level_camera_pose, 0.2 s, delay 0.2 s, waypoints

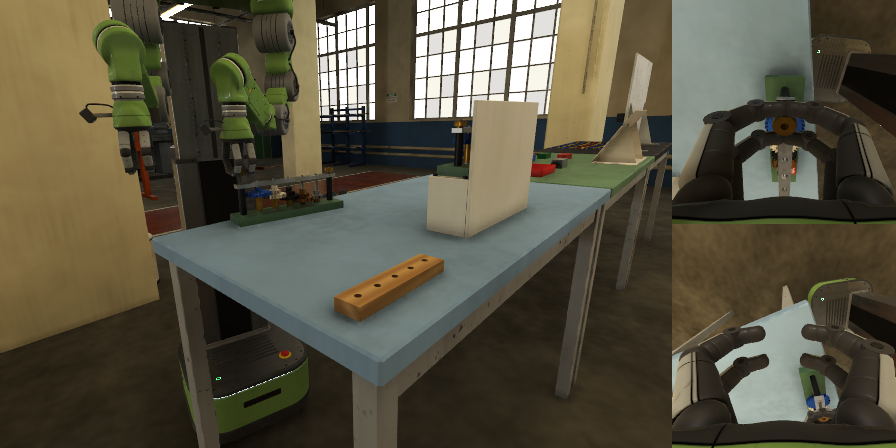R -421 97 794, 1 100 1, -40 0 92, 35, tips 18 -26 130, 18 25 131, -18 25 131, -18 -25 131. L -253 133 959, 0 100 0, -56 0 83, 0, tips 19 6 129, 18 -4 129, -18 -6 130, -18 6 130. Base. Camera 1118, -1 27 96, 100 3 0
R395524448501600501460500592035t500500500i500500500m500500500r500500500 L437533490500600500444500583000t500500500i500500500m500500500r500500500 B500500500

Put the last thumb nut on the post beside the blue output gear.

R395524449500600501460500592034 L436533490499600500445500583000t500492495i500513491m500514491r500485491
